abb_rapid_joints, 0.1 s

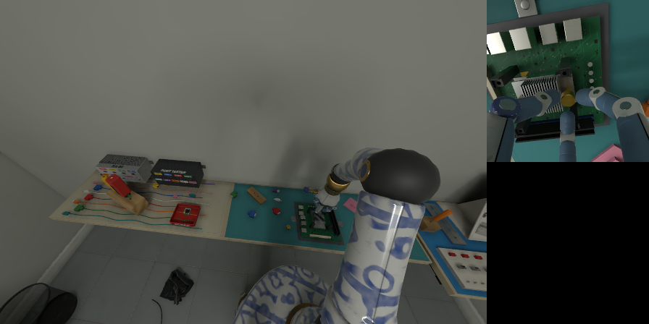R joints -9 35 -7 107 6 39 19, 510 24 63, 0 0 -100, 94 -35 0, 22, tips 0 -18 146, 16 10 147, -17 9 146. Torso joints 579. Base. Head 25 45. Camera 14 186 754, 64 30 -71, 42 -91 0
MoveAbsJ [-8.7,34.5,-7.0,107.1,5.9,38.8,18.8], vmax, fine, tool0;
g_MoveTo 21.6;
Set_thumb [0.0,-18.5,146.3];
Set_index [16.4,9.6,146.6];
Set_middle [-16.6,9.2,146.2];
Set_torso [579.0];
Set_base [0.0,0.0,0.0];
Set_head [25.1,45.1];

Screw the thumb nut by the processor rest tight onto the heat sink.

MoveAbsJ [-2.9,34.4,0.3,106.9,-0.3,38.8,-4.2], vmax, fine, tool0;
g_MoveTo 21.4;
Set_thumb [0.0,-18.6,146.3];
Set_index [16.3,9.6,146.7];
Set_middle [-16.5,8.7,146.1];
Set_base [0.0,-0.1,0.0];
